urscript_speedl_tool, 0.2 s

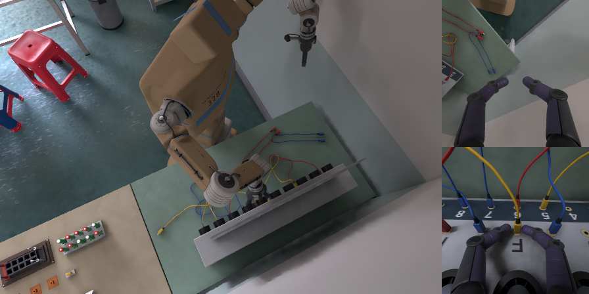R 178 1222 173, 18 91 -38, 90 0 43, 17, tips 0 -16 145, 0 18 144. L 373 972 769, 21 98 -4, 18 0 98, 24, tips 0 21 146, 0 -20 146. Base. Camera 2144, 1 94 35, 100 -1 0

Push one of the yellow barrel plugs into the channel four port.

speedl(in_tool([0.000, 0.000, 0.000, 0.00, 0.00, 0.00]), a=5) # right
rq_move(210) # right
set_thumb([0.000, -0.007, 0.000]) # right
set_index([0.000, 0.007, 0.011]) # right
speedl(in_tool([0.000, 0.000, 0.000, 0.00, 0.00, 0.00]), a=5) # left
rq_move(205) # left
set_thumb([0.000, 0.000, 0.000]) # left
set_index([0.000, 0.000, 0.000]) # left
set_base([0.000, 0.000, 0.00])
